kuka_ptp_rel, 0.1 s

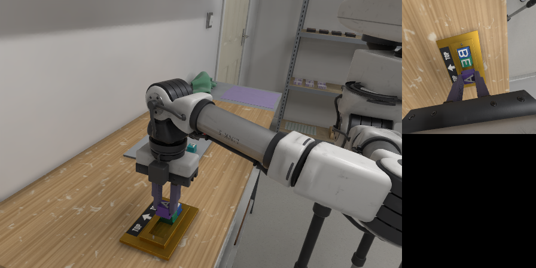R joints -58 98 81 110 80 95 73, 700 15 74, 0 0 -100, -80 60 0, 25. Torso joints 584. Camera 793 485 463, -28 -86 -43, -96 27 9

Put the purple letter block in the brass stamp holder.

GRIP(19.5)
